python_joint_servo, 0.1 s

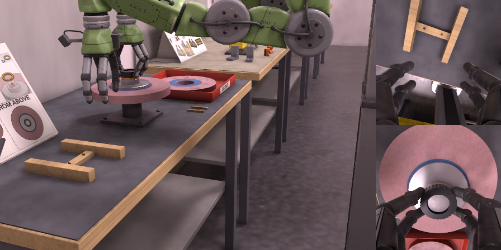R joints -20 50 3 64 112 157 129, 621 1 154, 0 0 -100, 100 6 0, 41, tips 18 -28 146, 18 29 146, -18 29 146, -18 -28 146. L joints 17 -5 91 27 118 150 -152, 514 326 181, 0 0 -100, 29 -96 0, 80, tips 18 48 147, 18 -48 147, -18 -48 147, -18 48 147. Torso joints 750. Base. Camera -48 1185 439, 35 -88 -33, -93 -37 -2
right.servo_j([-0.355, 0.872, 0.045, 1.113, 1.950, 2.743, 2.244])
right.gripper.move(0.041)
right.move_thumb(0.018, -0.028, 0.146)
right.move_index(0.018, 0.029, 0.146)
right.move_middle(-0.018, 0.029, 0.146)
right.move_ring(-0.018, -0.028, 0.146)
left.servo_j([0.291, -0.085, 1.594, 0.475, 2.063, 2.621, -2.647])
left.gripper.move(0.080)
left.move_thumb(0.018, 0.048, 0.147)
left.move_index(0.018, -0.048, 0.147)
left.move_middle(-0.018, -0.048, 0.147)
left.move_ring(-0.018, 0.048, 0.147)
torso.move(0.750)
base.move(0.000, 0.000, 0.000)

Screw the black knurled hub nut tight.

right.servo_j([-0.356, 0.874, 0.042, 1.115, 1.946, 2.747, 2.279])
right.gripper.move(0.026)
right.move_thumb(0.018, -0.006, 0.138)
right.move_index(0.019, -0.005, 0.132)
right.move_middle(-0.017, -0.004, 0.132)
right.move_ring(-0.017, 0.004, 0.133)
left.gripper.move(0.079)
left.move_index(0.018, -0.047, 0.147)
left.move_ring(-0.018, 0.047, 0.147)
